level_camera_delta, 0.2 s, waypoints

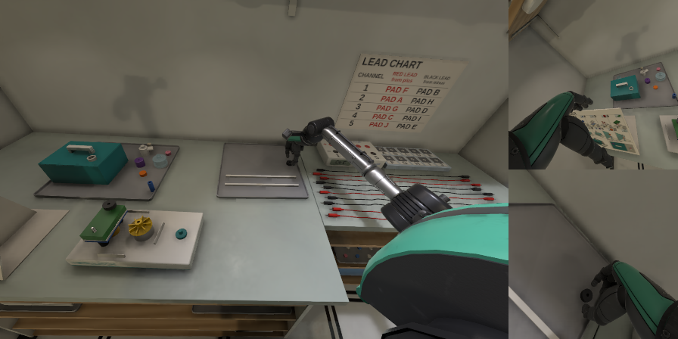R 179 451 633, 0 100 0, -28 0 96, 24, tips 15 20 124, 15 74 125, 6 43 74, -10 41 65, -21 39 59. L -518 57 228, 0 100 0, 51 0 -86, 96, tips 15 12 123, 21 -106 124, 4 -106 125, -13 -107 122, -28 -104 102. Base. Head -31 33. Camera 1308, 4 63 77, 100 -6 0

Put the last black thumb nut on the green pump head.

R500505502500500500499t500500500i500500500m501500500r500500500l500500500 L500500500 B500500500
